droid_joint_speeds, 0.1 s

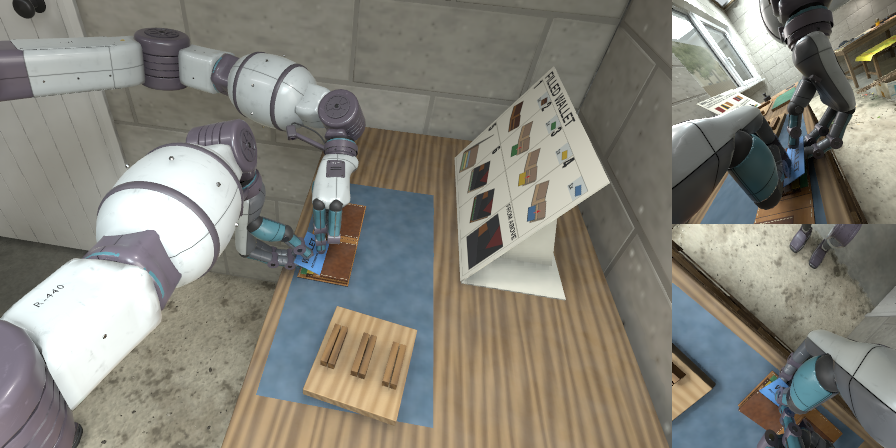R joints 128 16 -96 98 -107 77 86, 778 124 32, 82 6 -57, -57 7 -82, 2, tips 22 47 153, 29 68 155, 7 70 154. L joints 113 46 -80 77 135 -65 -71, 821 153 33, -3 -34 -94, -2 94 -34, 0, tips 30 -54 100, 26 -60 154, 8 -54 94. Torso joints 281. Base. Camera 817 -443 632, 3 74 -67, 100 1 5

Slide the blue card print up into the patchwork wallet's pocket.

[0.00, 0.01, 0.00, 0.06, -0.01, 0.02, 0.05, 0.97, 0.000, 0.000, 0.000, 0.000, 0.000, 0.000, 0.000, 0.000, 0.000, -0.01, 0.00, 0.00, 0.00, 0.00, 0.01, 0.00, 1.00, 0.000, 0.000, 0.000, 0.000, 0.000, 0.000, 0.000, 0.000, 0.000, 0.000, 0.000, 0.000, 0.00]
